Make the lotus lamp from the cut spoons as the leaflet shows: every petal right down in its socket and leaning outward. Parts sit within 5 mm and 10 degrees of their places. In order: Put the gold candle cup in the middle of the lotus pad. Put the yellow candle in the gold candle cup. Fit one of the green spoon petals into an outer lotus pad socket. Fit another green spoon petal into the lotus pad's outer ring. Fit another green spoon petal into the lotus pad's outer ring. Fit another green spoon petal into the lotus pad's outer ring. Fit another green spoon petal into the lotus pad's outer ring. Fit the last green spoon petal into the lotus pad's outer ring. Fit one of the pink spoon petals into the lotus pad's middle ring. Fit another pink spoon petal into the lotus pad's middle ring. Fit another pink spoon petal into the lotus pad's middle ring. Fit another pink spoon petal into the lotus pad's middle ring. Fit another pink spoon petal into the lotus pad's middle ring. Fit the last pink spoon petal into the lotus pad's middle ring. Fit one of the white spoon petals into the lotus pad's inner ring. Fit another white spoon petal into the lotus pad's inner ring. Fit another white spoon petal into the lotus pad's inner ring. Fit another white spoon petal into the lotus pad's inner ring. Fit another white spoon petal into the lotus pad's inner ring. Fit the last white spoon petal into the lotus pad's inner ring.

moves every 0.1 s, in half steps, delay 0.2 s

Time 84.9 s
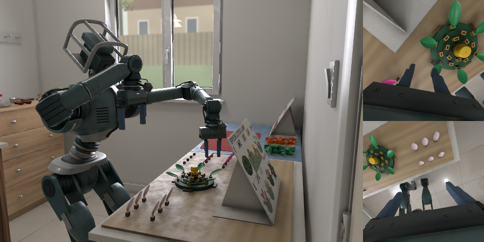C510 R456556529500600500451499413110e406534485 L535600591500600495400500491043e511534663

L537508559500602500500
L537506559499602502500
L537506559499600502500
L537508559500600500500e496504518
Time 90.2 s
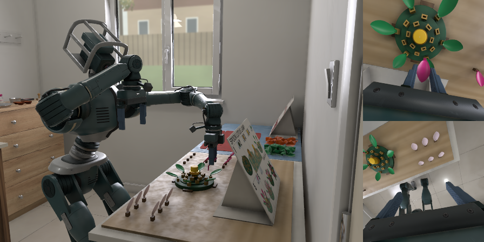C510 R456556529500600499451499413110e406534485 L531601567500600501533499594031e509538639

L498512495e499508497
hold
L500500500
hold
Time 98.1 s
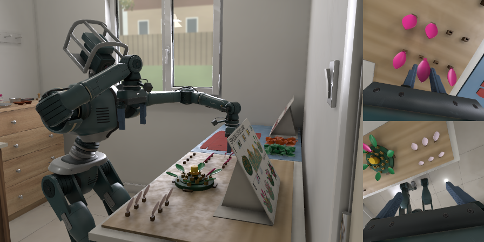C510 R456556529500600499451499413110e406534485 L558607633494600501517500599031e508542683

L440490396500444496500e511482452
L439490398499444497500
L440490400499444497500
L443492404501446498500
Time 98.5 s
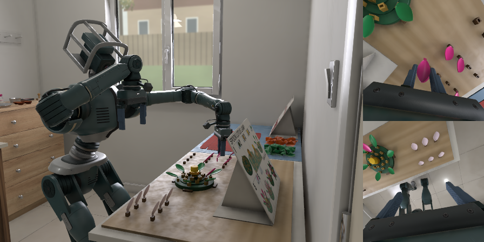C510 R456556529500600499451499413110e406534485 L545605611497600500477500597031e510539675

L447494408501452498500
L454498422501466498500
L464502440501480498500
L476506461
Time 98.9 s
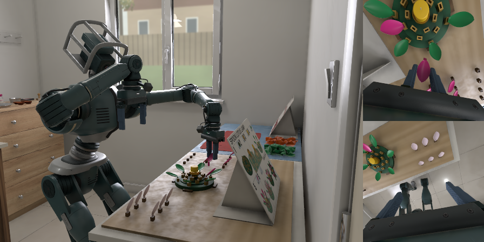C510 R456556529500600499451499413110e406534485 L532603590499600500442499581031e511537660

L486510478
hold
L498504499
hold
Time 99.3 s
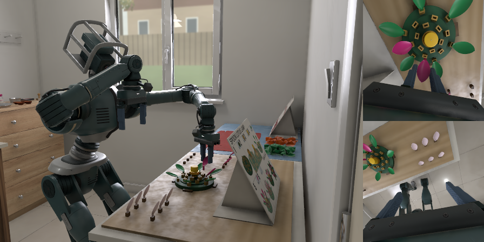C510 R456556529500600499451499413110e406534485 L527604580500600501435500576031e511537652

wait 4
L502500501
hold
hold
hold
L500504500500498500500
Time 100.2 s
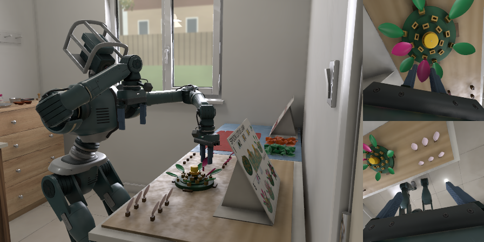C510 R456556529500600499451499413110e406534485 L527604580500600500435500576031e511538652

L500508500
L500512500503498499500
L500512500
L498512499500500500500
L500512500
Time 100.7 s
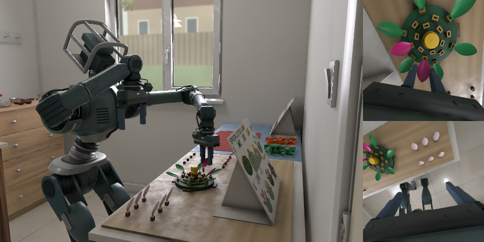C510 R456556529500600499451499413110e406534485 L527606580500600501434499575031e511538652

L500512500
L500512500
L500510500
L500508500
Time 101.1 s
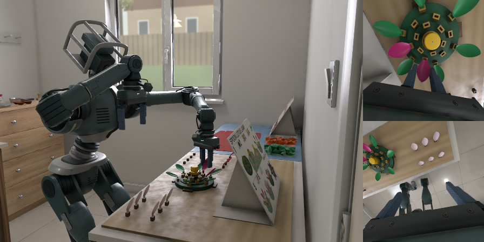C510 R456556529500600499451499413110e406534485 L526608580500600501434499575031e511540652

hold
L500502500
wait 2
L500502500500500500514
L500502500500500500510
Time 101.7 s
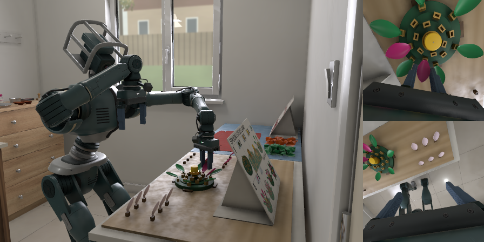C510 R456556529500600499451499413110e406534485 L526610580500600501434499575031e512540651

hold
hold
L500494500
L500484500
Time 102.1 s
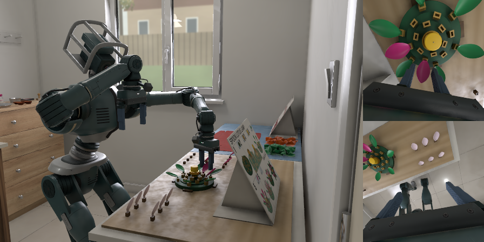C510 R456556529500600499451499413110e406534485 L526610580500600501434499575041e512541651

L503472503
L506462511500502500500
L518464532500510500500e500478529
L534474561499522502500e500484553
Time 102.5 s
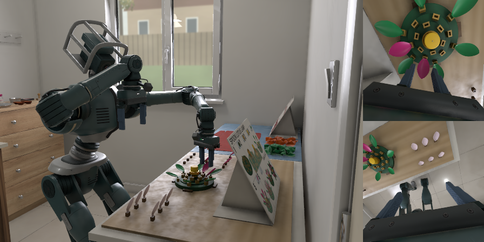C510 R456556529500600499451499413110e406534485 L527606581500600501434499575041e511539652

L547486585498532504505
L557496601498538504500
L559500606501540503497
L560504609501542503500
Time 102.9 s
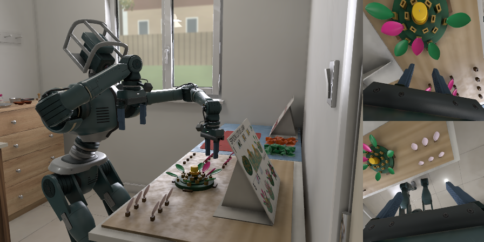C510 R457556529500600500451499413110e406534485 L535601595499600500449500586046e511536663

L560506609500542504500
L560508609500542504500
L560510609500542504500
L560510611500544504500e489506534
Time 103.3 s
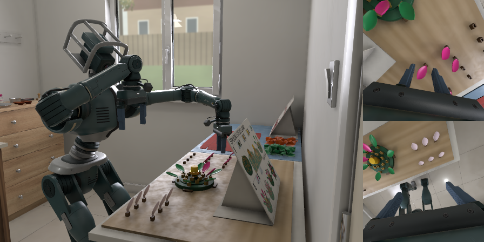C510 R456556529500600500451499413110e406534485 L548602618496600500477499597043e509539678

L559510608501542503500e490502526
L557510603501540503500
L551510591501532503500
L542512576502522501500
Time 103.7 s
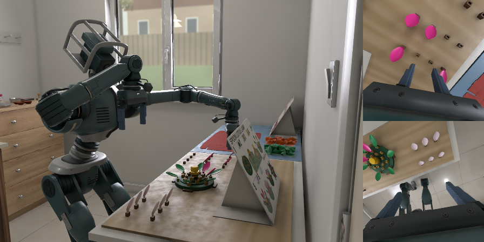C510 R456556529500600499451499413110e406534485 L561604642493600501508499600043e506540687

L530514555
L518514532503504499500
L509512515
L502506505500500500500
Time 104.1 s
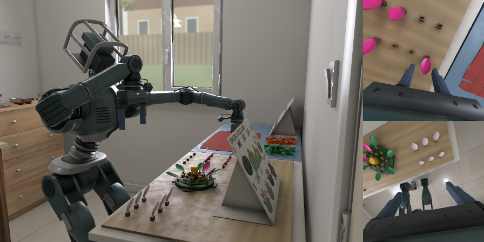C510 R456556529500600499451499413110e406534485 L569607656492600502522499598043e506543688

hold
hold
hold
hold
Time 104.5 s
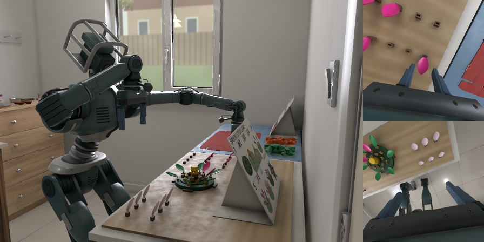C510 R456556529500600499451499413110e406534485 L569608657492600503522499598043e506543687

L501508498
L501518498500498500500
L500528500
L498532499
L498526499
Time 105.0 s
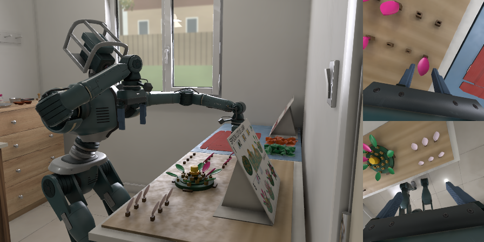C510 R456556529500600499451499413110e406534485 L569610657492600503521499598043e506544687

L498516499
L499508502
L499504502
hold
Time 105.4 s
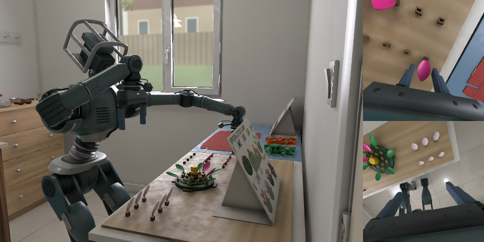C510 R456556529500600499451499413110e406534485 L569615657492600503521499598043e506546687

L500500500500498500484
hold
hold
hold
hold
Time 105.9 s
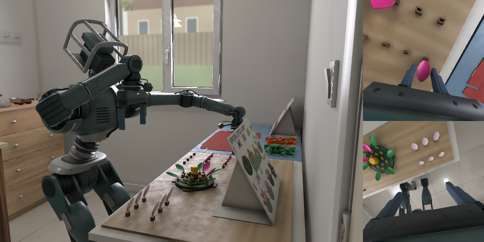C510 R456556529500600499451499413110e406534485 L569616657492600502520499598033e506546687

hold
L501494498498500499496
L501486498
L503476499
L502472496
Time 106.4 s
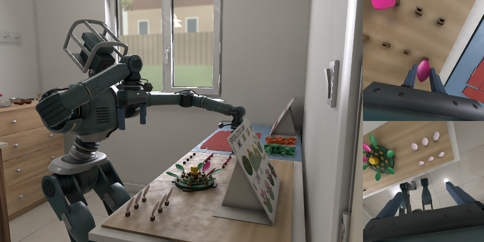C510 R457556529500600499451499413110e406534485 L569615657493600502520500598031e506546687

L493470481500502500500
L482472463503506499500
L467472437501514498500
L458474415498522499500e501478492
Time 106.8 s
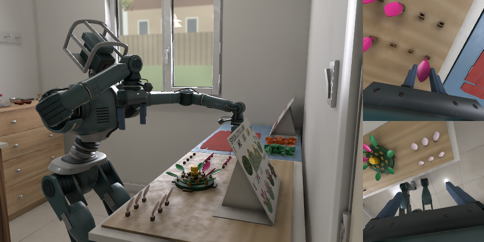C510 R457556529500600499451499413110e406534485 L568609655493600502521500598031e506544687

L451474401498528499500
L448474393498530499500
L447474390498532499500
L446476392498532499500
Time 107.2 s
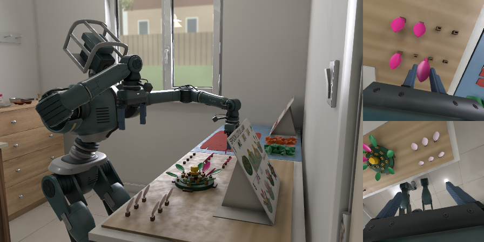C510 R456556529500600499451499413110e406534485 L559603636495600503538499593031e507540686

L446478392498532499500
L446478392498532499500
L446478392498532499500
L446478392498530499500e508484429
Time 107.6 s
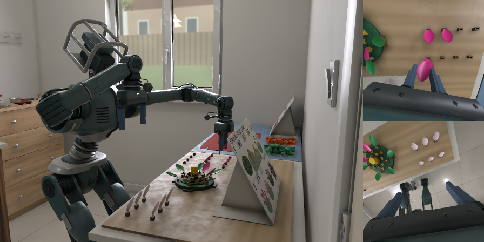C510 R456556529500600499451499413110e406534485 L547598613497600503559499581031e509538676

L446480392497530501500e505482421
L449482391497532501500
L447484390498532499500
L444488391498532499500
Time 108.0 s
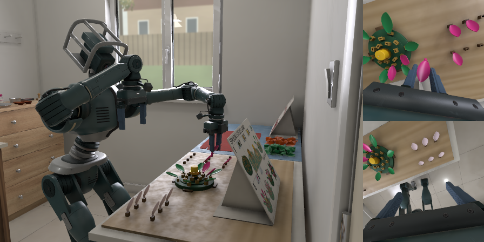C510 R456556529500600499451499413110e406534485 L535593589498600503576500565031e511535660

L446492392496530498500
L447500395496530498500
L454514409496526498500
L462530428498522499500
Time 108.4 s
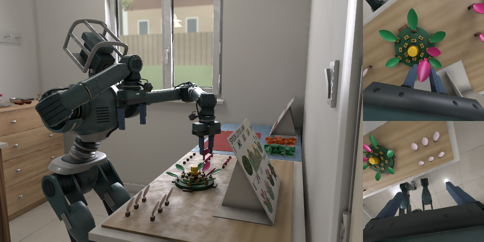C510 R456556529500600499451499413110e406534485 L524591566499600502589500546031e509534641

L477546454498516499500
L489554475498510499500
L495548491
L499532497
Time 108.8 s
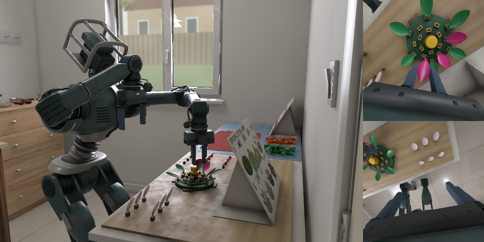C510 R456556529500600499451499413110e406534485 L517598552500600501595500532031e505538626

L500516500
hold
hold
hold
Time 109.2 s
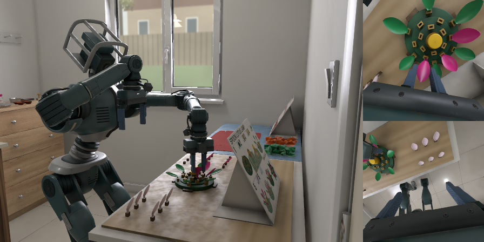C510 R456556529500600499451499413110e406534485 L517604552500600500595500531031e505542625

L500504500
L500508500499500497500
L499510502
L501510503
L502512501
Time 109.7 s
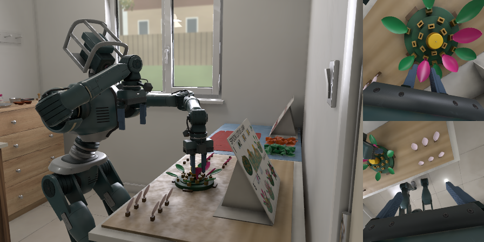C510 R456556529500600499451499413110e406534485 L516606552501600500595499531031e505542625

L500514500
L500512500
L500512500
L500510500
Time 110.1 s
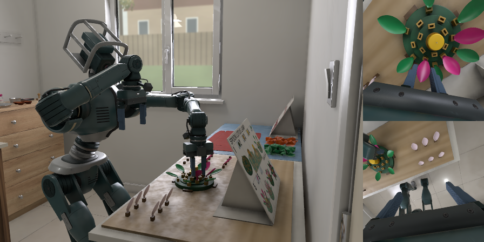C510 R456556529500600499451499413110e406534485 L517608552501600500595499531031e505543625

L500508500
hold
hold
L500502500500500500514
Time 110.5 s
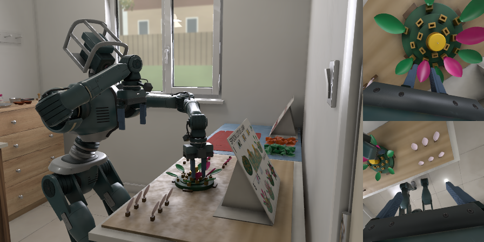C510 R456556529500600499451499413110e406534485 L517610552501600500595499531031e505545625

L500502500500500500510
hold
hold
L500498500
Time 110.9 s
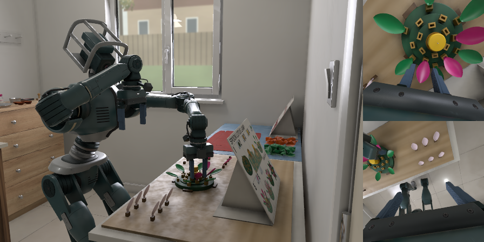C510 R456556529500600499451499413110e406534485 L517610552501600500595499531041e505545625

L500490500
L500478500
L501464507500496500500
L504454520500492500500
L513460550500484500500e518468548
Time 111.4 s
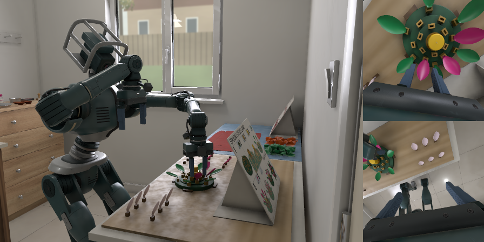C510 R456556529500600499451499413110e406534485 L517607552501600500595499531041e505544625

L520472582502474501505
L527486609504466502500
L529496621503462503500
L529502625503460503497
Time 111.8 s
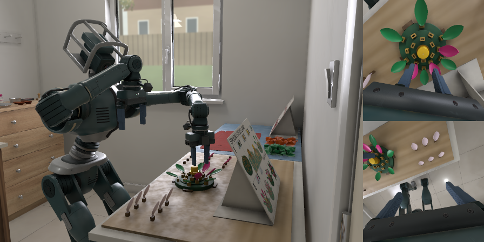C510 R456556529500600500451499413110e406534485 L520600565501600501589499545046e508538636

L531504626505460504500
L531508626505458504507
L528510627503458503500e488498604
L529510625503460503500
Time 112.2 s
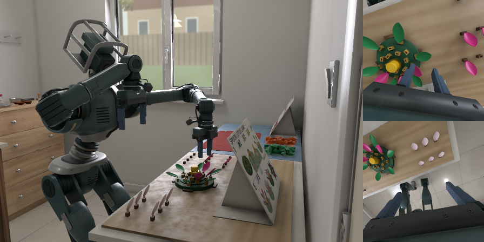C510 R456556529500600500451500413110e406534485 L526600592498600503572500569043e512537660

L530510623503460503500
L528514623503460503500
L525514615503464503500
L521516598503474503500
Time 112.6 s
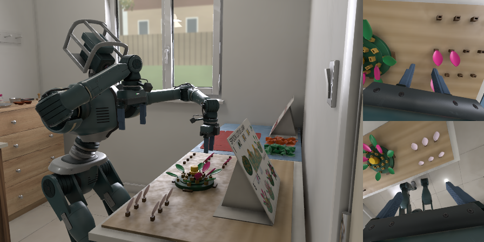C510 R456556529500600500451500413110e406534485 L532602618495600503548500588043e507538683

L518518576501486503500
L512520547502494501500
L505520522
L503514508
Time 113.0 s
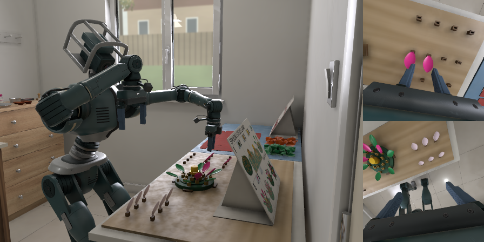C510 R456556529500600500451499413110e406534485 L536605636492600502533500594043e501541698

hold
hold
hold
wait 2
L499498497
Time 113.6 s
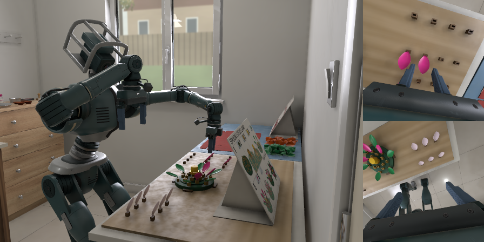C510 R456556529500600499451499413110e406534485 L537608639492600503532499595043e500542699

hold
hold
hold
L498510504498500499500
L498520505
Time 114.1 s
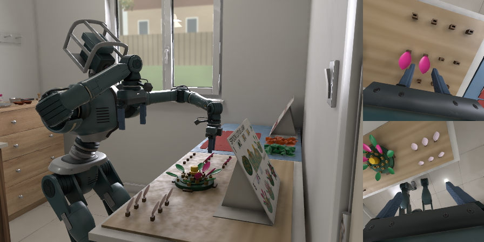C510 R456556529500600499451499413110e406534485 L537608639492600503532499595043e500541699

L498528505
L497530503e501502498
L497526501
L498516499
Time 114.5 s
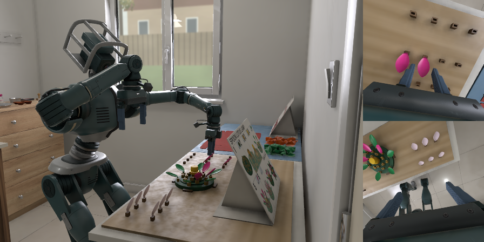C510 R456556529500600499451499413110e406534485 L536612640493600502532500595043e500543700

L500510500
hold
L500500500
L500500500500500500485
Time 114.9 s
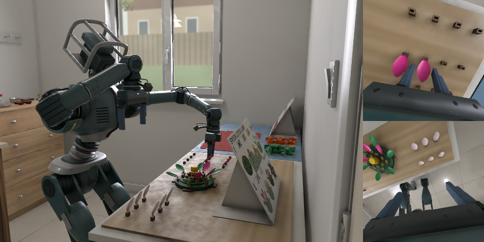C510 R456556529500600499451499413110e406534485 L536616640493600502532500595043e500543699

hold
hold
hold
hold
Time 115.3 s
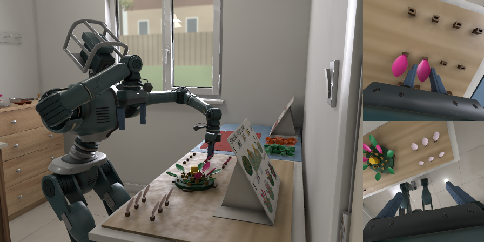C510 R456556529500600499451499413110e406534485 L536616640493600502532500595031e500543699

L500500500500500500495
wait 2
L500494500
L500486500
L500476500
L502470496500498500500
L496466485500492500500
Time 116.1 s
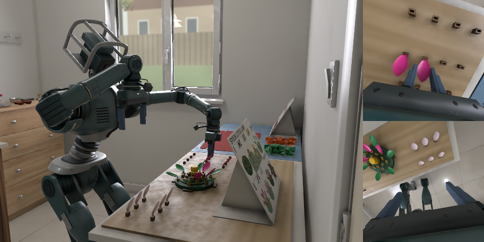C510 R457556529500600499451499413110e406534485 L536614640493600502532500595031e500543699

L485464469500480500500
L474468446501450498500
L465474427499420497500
L461478416499402497500e519482463
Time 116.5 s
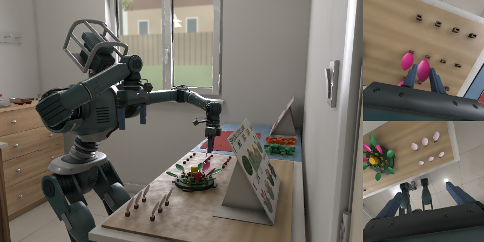C510 R457556529500600499451499413110e406534485 L535607637493600502525500597031e500541699

L459480416500396496500e521478454
L459484416500396496500e522480446
L461486416499396497500
L461486416501394498500
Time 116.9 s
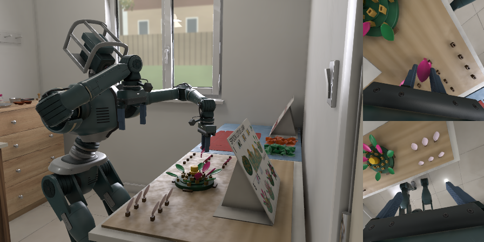C510 R456556529500600499451499413110e406534485 L527602620496600499459500591031e504537691

L458488417503394499500
L458490417503396499500
L460496418501404498500e512482420
L465508431500430500500
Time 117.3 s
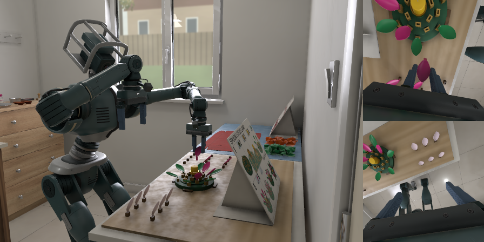C510 R457556529500600499451499413110e406534485 L518599602499600499407500537031e509534676

L473520448500458500500
L485528471500480500500
L496526489500492500500
L500516500
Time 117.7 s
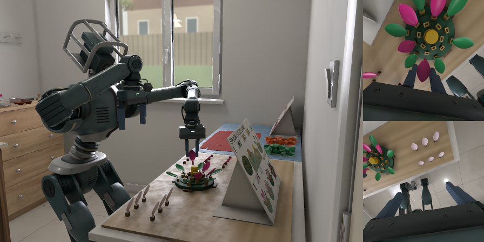C510 R456556529500600499451499413110e406534485 L511601587500600500401500485031e511532661

L500506500
hold
hold
L500504500502500501500
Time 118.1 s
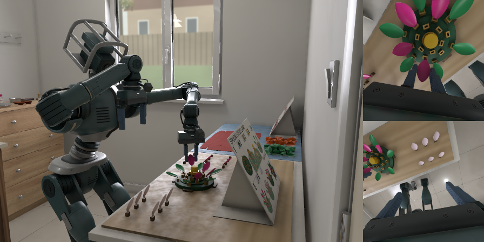C510 R457556529500600499451499413110e406534485 L510604586500600500402500481031e511534659

L500510500504498502500
L500512500
L500510500500498500500
L500512500
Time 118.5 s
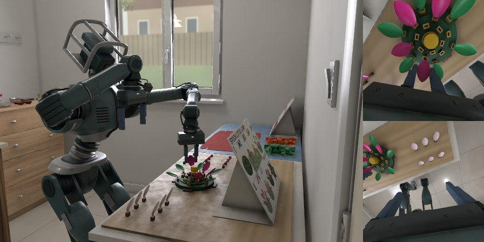C510 R456556529500600499451499413110e406534485 L510606586499600502402500481031e511535658

L499514502
L500514500
L500512500
L500510500
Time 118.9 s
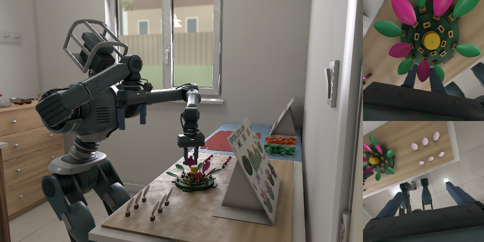C510 R456556529500600499451499413110e406534485 L510608586500600501402500480031e511536658

L500508500
hold
hold
L500502500500500500514
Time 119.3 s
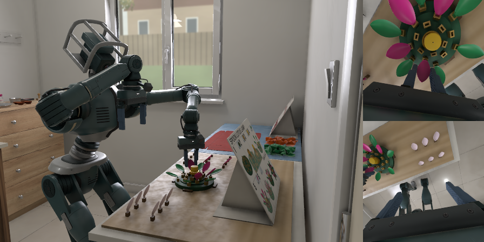C510 R456556529500600499451499413110e406534485 L510610586500600501402500480031e512537658

L500502500500500500510
hold
hold
L500498500
L500490500
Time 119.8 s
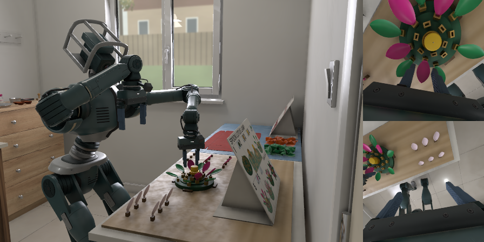C510 R456556529500600499451499413110e406534485 L510610586500600501402500480041e512537658

L502480501500502500500
L504466506500510500500
L507456514500522500500
L518464532497550501500
